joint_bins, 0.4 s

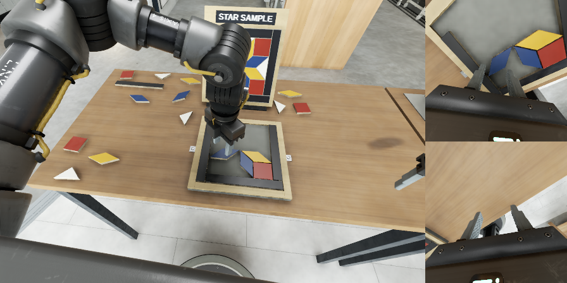R joints 128 70 -127 126 -82 10 -14, 380 -451 85, 0 1 -100, -39 -92 0, 62. L joints 107 4 -109 103 -69 13 -36, 469 29 64, 1 0 -100, -70 -71 0, 45. Torso joints 678. Base. Head 8 52. Camera 125 10 521, 61 9 -79, 14 -99 0

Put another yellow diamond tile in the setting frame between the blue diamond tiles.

128 128 128 128 128 128 128 144 131 159 126 161 128 121 115 115 128 128 128 128 128 128
